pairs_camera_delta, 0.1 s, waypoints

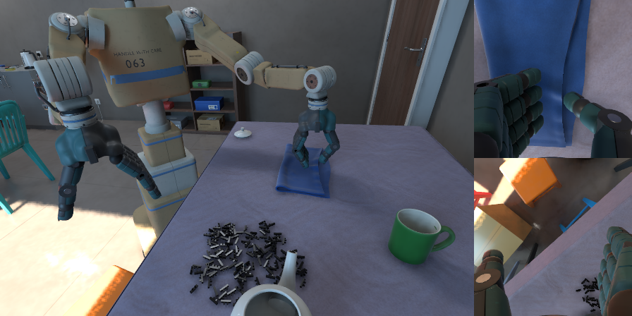R -298 87 576, 6 87 49, 86 -30 42, 156, tips 0 -96 181, 43 93 184, 14 93 184, -14 93 184, -43 93 184. L 273 -6 867, 9 87 48, 97 4 -25, 33, tips 0 31 181, 43 -28 183, 14 -28 183, -14 -28 183, -43 -28 183. Camera 490, -7 -87 -49

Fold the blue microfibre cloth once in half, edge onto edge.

R: position x=+0 y=+0 z=+0 rotation rx=+0.1 ry=+0.0 rz=+0.0 | L: position x=+3 y=+13 z=+6 rotation rx=-0.5 ry=-0.1 rz=+0.5 thumb thumb_x=+0 thumb_y=+0 thumb_z=+0 index index_x=+0 index_y=+0 index_z=+0 middle middle_x=+0 middle_y=+0 middle_z=+0 ring ring_x=+0 ring_y=+0 ring_z=+0 little little_x=+0 little_y=+0 little_z=+0
